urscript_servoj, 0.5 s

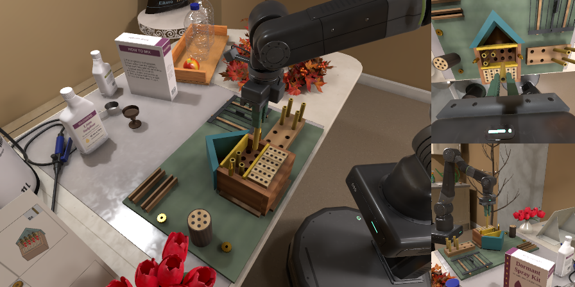R joints 7 21 88 0 72 32, 482 -119 242, -1 0 -100, -62 -78 1, 14. Torso joints 380. Camera 610 354 671, -3 -69 -73, -100 7 -2
servoj([0.1233, 0.3717, 1.5282, -0.0063, 1.2490, 0.5509])
rq_move(223)
set_torso([0.380])

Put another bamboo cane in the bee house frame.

servoj([0.0751, 0.4656, 1.5569, 0.0005, 1.1224, 0.5968])
rq_move(237)
